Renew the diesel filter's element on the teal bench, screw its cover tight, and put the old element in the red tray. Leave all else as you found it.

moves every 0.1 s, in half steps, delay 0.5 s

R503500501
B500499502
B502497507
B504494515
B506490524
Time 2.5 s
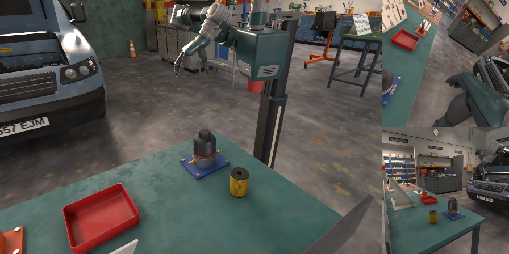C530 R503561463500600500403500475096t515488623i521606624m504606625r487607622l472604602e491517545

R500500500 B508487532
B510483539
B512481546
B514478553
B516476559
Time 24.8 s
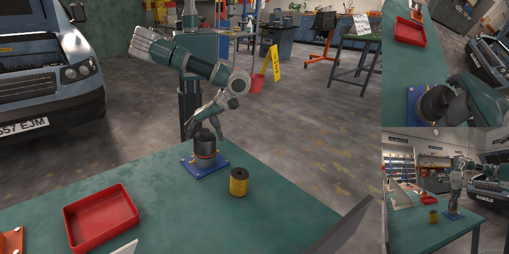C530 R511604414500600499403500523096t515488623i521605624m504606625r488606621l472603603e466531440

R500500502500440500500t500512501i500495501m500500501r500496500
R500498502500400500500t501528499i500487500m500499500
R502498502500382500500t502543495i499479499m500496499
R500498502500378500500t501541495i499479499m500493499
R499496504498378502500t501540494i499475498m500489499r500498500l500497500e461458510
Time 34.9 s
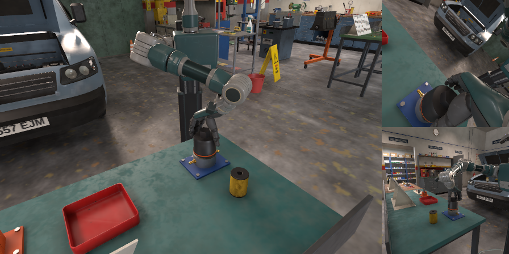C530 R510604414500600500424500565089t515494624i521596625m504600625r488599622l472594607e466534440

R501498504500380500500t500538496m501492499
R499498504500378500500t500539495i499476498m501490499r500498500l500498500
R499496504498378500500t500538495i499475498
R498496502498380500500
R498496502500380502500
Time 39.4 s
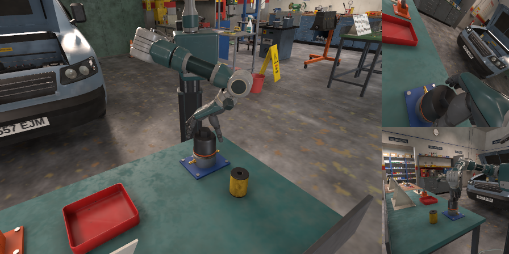C530 R511603414500600499408500539096t515491624i521602625m504603625r487603621l472602603e466532440

R501498504500402500500t500512501i500493501m500499500r500496500l500497501
R501496504500384500500t500527500i500484500m500496500
R501496504500380500500t500539496i499477499m500493499e475458510
R500496502500380500500t500538496i499478499m500491499
R500496502500380502500t500538494i499476498m501489499r500497500l500498500
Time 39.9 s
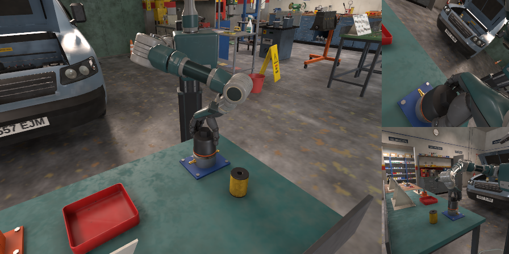C530 R511604414500600500419500559076t515500624i521591625m504592625r487592621l472592608e466534440

R500496502500382502500
R500496502500382500500
R500494502500380500500t501538495e406480519
R500494502500380500500
R500494502500380500500e393496529
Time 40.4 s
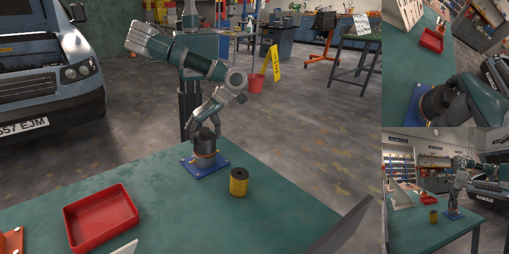C530 R511604414500600500405500469073t516503625i521591625m503591625r487588621l472589609e461525442

R500494502500382498500
R500492502500384498500
R500492502500392498500e432492534
R500494502500410498500e463482527
R502496502500428498500t503537495i499474499m500488499r500495500
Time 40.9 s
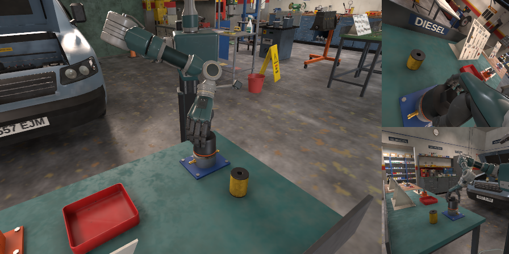C530 R511603414499600501478500403073t515503625i522591625m504591625r487585621l472587609e442520446

R500496502500438498500
R500496498500448498500
R500498500500470498500r501500500e482526499
hold
R503498504
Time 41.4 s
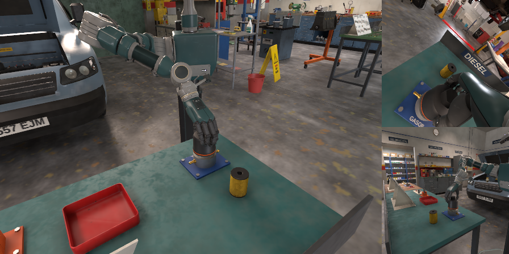C530 R510603414499600500566501425073t514504625i522592625m504592625r487585621l472587609e423518453

Rr500497500
hold
hold
R502486502r500499500e490510501
R505470503e486516502
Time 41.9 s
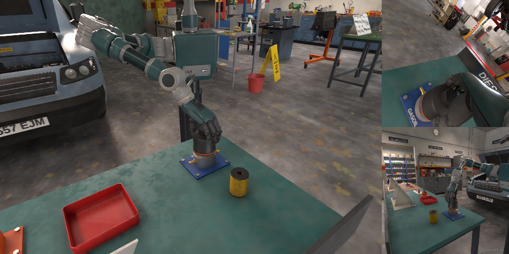C530 R510602414500600500588500452073t515504625i522592625m504591625r488585622l472587609e419521454

R505444503500502500500
R501426504500506500500
R475422497500512500500
R444438490500516502500i498474498m501491499r500501500
R412472480500518502500
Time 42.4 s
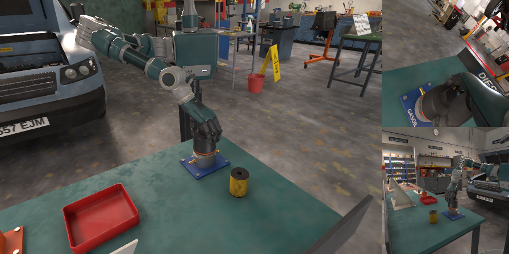C530 R511601414500600500588500452073t515504625i522591625m504591625r487584622l472587609e419522454

R398502476500518500500e436520545
R391524475500520500500e434532548
R394532477500520500500r500499500e434552546
R402550482500520502500
R417568484500520502500
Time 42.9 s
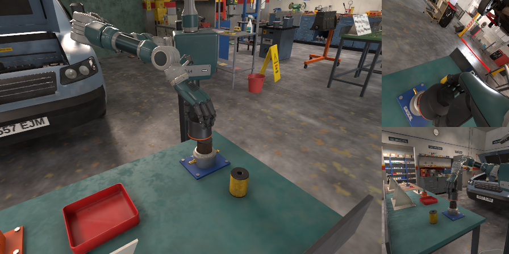C530 R504585412500600500583500444071t515504625i522592625m503589625r487584622l472587609e412519460

R448586491500518502500
R477596497498516500500t503537495r500501500
R496586503498512500500
R501570506500508500500
R503546506500506500500e507512489
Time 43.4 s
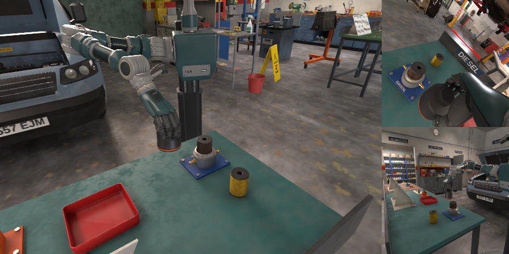C530 R477594406500600500572500431071t515504625i522592625m503589625r487583622l472587609e396529471

R503532504i498474498r500499500
R504518501
R502516502
R500510502
Rt504537495r500501500
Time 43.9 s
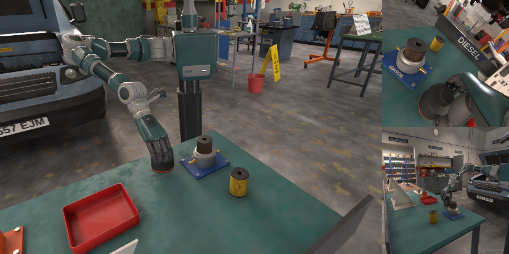C530 R472614405500600501564500423071t515504625i522592625m503589625r487584622l472587609e394537471

hold
hold
Rt502519499i499487500m501496500
R500508502t499500500i500500501m500500501r500499500
R500506502t500499500i500501500m500501500r500501500l500501500
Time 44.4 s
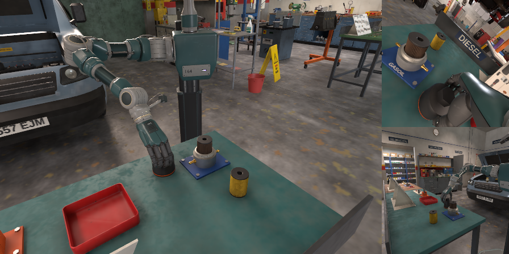C530 R472617405500600500564500423071t515504625i521592625m503589625r487583622l472587609e395538469

R500502502t500499500i500502500m500502500l500502500
R501488504t500499500i500502499m500502499r500503500l501500500
R503470504t500498500i500503500m500503500r500503500l501501500
R503444504t500492500i500507500m500509500r500513500l500511496
R507422503t500498500i499501500m500504500r500509500l500506499
R521406507500502500500t500495500i499504500m500507500r500512500l500508497e501464510
R540410512500508500500l500505498e514456498
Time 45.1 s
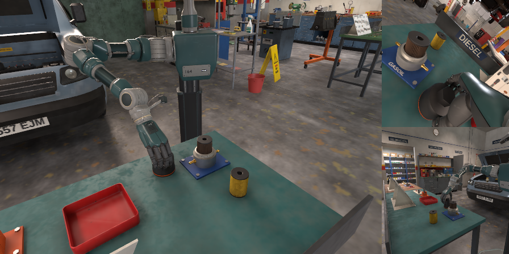C530 R472618405500600500564500423076t515501624i522594625m503590625r487585622l472588609e395538469

R569432518500518500500t500496500m501505501r500505500
R592458525500524502500t500501500i500498500m501499500r500499500l500501500
R607478525500528502500t500508501i500495501m500496500l500499501
R609486525500528500500t500501500i500497500m500499500r500499500l500498501
R607494527500530498500t500503499i500495500m500495500r500496500l500497501
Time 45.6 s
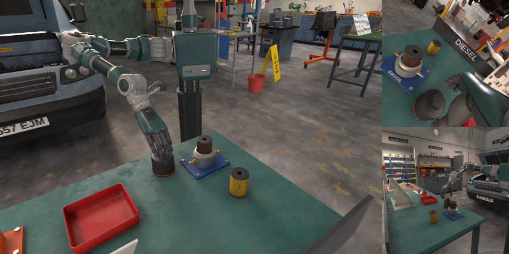C530 R473604405500600500563500422086t515496625i521598625m503597625r487596622l472596607e394533472

R601502526498528500500t500502499i500496500m500495500l500496502e595472444
R576528522500520500500i500495500m500495500r500496500l500496502
R546554514500510500500t500505500i500495500m500495500r500496500l500497501
R517570506t500505500i500495500m500495500r500496500
R504566501t500507501i500498501m500498500r500494500l500498501
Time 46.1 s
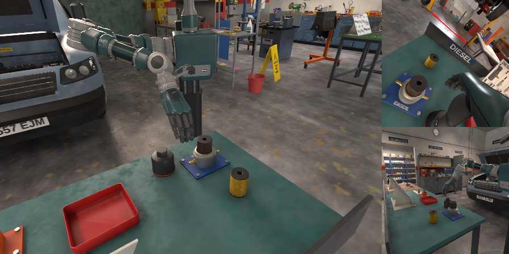C530 R495593410499600500547501412085t515498625i521598626m504598625r487599622l472598606e408523461

R502550502t500502500i500498500m500498500r500499500
R502532502t500505500i500497500r500495500l500496501
R504514501t500512500i500493500m500496500r500494500l500495501
R502506502500498500500t500503500i500499500m500495500r500496500l500496500
R502500502500496500500t500505500i500495500m500491500r500493500l500492500
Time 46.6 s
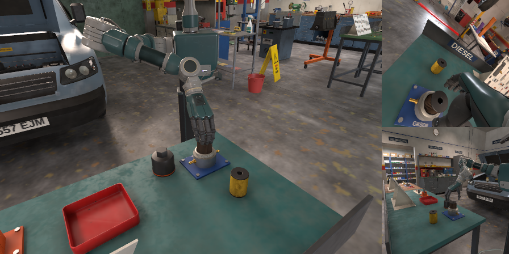C530 R511602414499600500533500406073t515502624i521590625m504591625r487593622l473591608e425523450

R502498502500496500500t500507500i500491500m500488500r500489500l500489500
Rt500510500i500490500m500488500r500488500l500489500
R503498504t500510500i500489500m500489500r500489500l500496500
Rt500505499i500498499m500499499r500497500
Rt501516497i500493498m500497498
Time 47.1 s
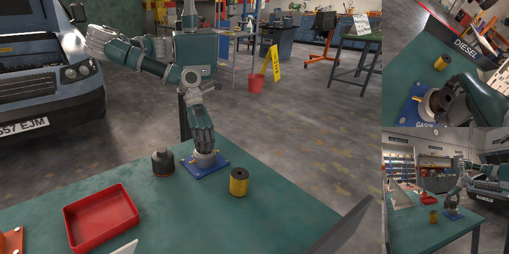C530 R511610414500600500534500406058t515513625i521585626m504587625r487586622l473586609e426528448

Rt502525494i500488498m500495498
R503492504t502525494i500487498m500493498
R502480502t502525494i500483498m501489498r500499500l500498500
R504456501i499482497r500498500l500497500
R504430501e494456517
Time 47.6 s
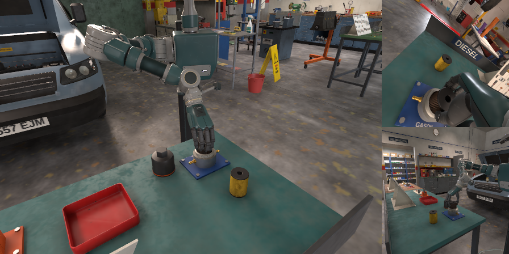C530 R511609414500600500535500406048t515515625i521579626m504577626r487572622l473575609e426528448

R500410500i499483497
R491400493
R466418475500504500500
R434452451500510500500
R412482432500514500500
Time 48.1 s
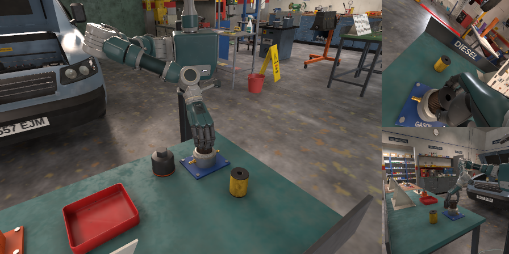C530 R511606414500600500535500406046t515518624i522580626m504578626r487573622l473574609e426526449

R405496427500516500500e451518525
R407498426500516502500e461514522
R411498428498516502500e468516517
R413496428498516500500e472518514
R407500428498516500500e475520512
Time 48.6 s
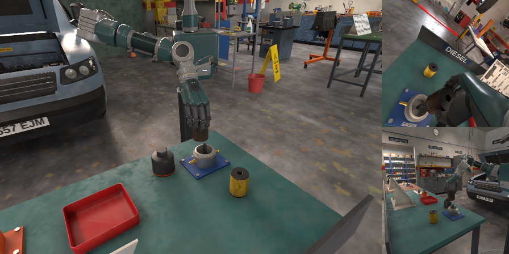C530 R505586409500600500533500406046t515517624i521579625m504578626r487571622l473573609e419517456

R405500427500514500500e481520509
R404498423500514500500e490518501
R406496422498516500500
R406494424498516502500
R409496426498516502500
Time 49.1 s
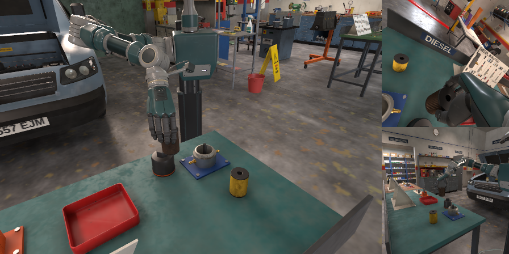C530 R481586390500600500520500402046t515517624i521579625m504578626r487571622l473573609e409521461

R411496426498514500500
R418498433498514500500
R430496445498512500500
R450494459498510500500
R466496475
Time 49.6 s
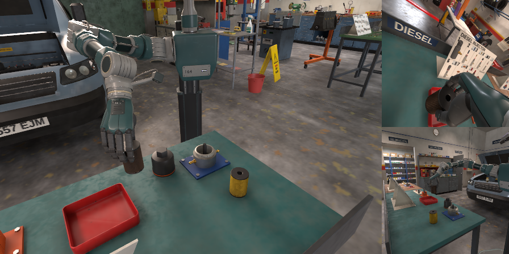C530 R457586370500600500507500400046t515517624i521579625m504578626r487571622l473573609e406526462

R482498486498504502500
hold
Rt503525494
hold
hold
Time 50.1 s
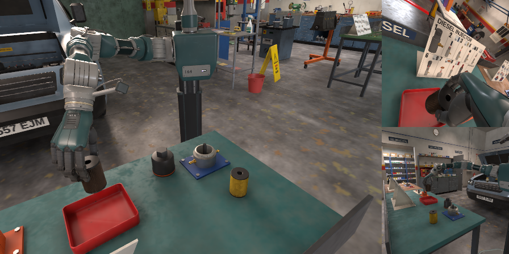C530 R437585354500600500496500400046t515517624i521579625m504578626r487571622l473573609e410530457

R503508506500502500500
R505522509
R508546513500506500500
R508564513500508500500e501514496
R508582511
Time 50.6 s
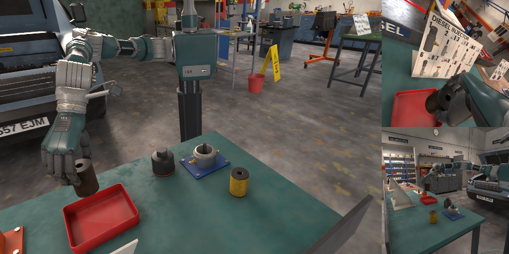C530 R435585352499600500494500400046t516517624i521579625m504578626r487571622l473573609e411531456

R505586507500502500500
R503582506
R503566504
R505546503
R505532503
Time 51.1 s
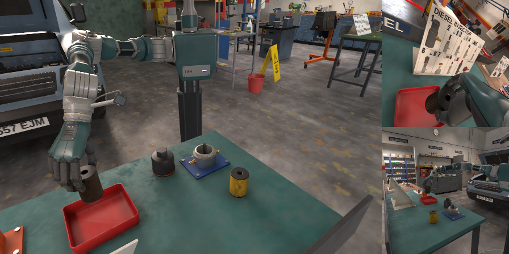C530 R435594354500600500490500400046t516517624i521579625m504578626r487571622l473573609e410533456

R503520504
R501516504
hold
hold
hold
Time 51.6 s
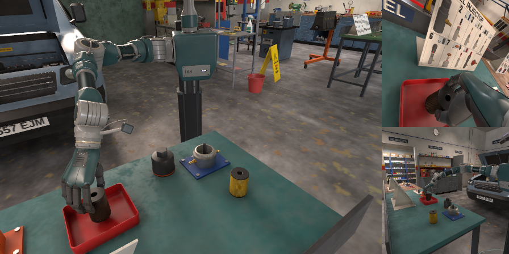C530 R436612354500600500489500401046t516517624i521579625m504578626r487571622l473573609e411540454

hold
hold
hold
R502496502
Rt501525494
hold
